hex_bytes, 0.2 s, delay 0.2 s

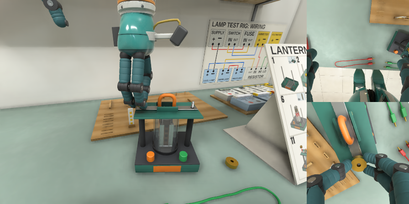R -26 99 241, 0 100 0, -27 0 -96, 16, tips 0 -17 145, 12 17 146, -12 15 146. L -221 -45 211, 0 100 0, 96 0 27, 126, tips 0 75 145, 12 -74 147, -12 -74 147. Base. Head -16 24. Camera 1077, 0 41 91, 100 0 0

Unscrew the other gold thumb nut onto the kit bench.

7F87FA7F17F47FA578DB180079B81C80084881480084D814800800800800800800000800800800800800800800800800800800800800800
